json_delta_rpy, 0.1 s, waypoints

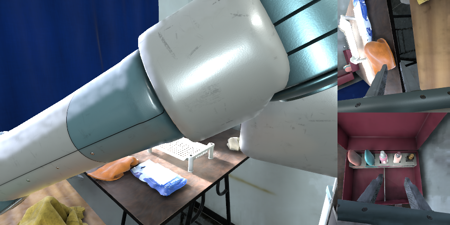R 477 -756 164, 38 -18 -91, -42 -91 0, 60. L 680 27 40, -23 -73 -64, 20 61 -77, 36. Base. Camera 70 454 461, 47 -84 -27, -87 -49 1

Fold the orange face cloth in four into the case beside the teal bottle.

{"right": {"position": {"x": 0.0, "y": -0.1, "z": 0.3}, "rotation": {"roll": 0.1, "pitch": 0.1, "yaw": 0.0}}, "left": {"position": {"x": -1.5, "y": -5.5, "z": -6.0}, "rotation": {"roll": -0.1, "pitch": -0.2, "yaw": -0.5}}, "base": {"forward": -0.4, "left": -0.4, "turn_left": 0.0}}
